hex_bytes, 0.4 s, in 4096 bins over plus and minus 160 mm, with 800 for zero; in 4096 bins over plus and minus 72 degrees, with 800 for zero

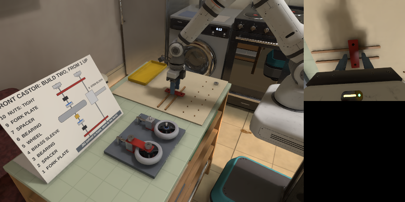R 113 616 942, 0 100 0, 51 0 86, 44. Camera 1453, 0 59 81, 100 1 0

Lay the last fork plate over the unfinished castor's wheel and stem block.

8018008827FF7FD80ED59
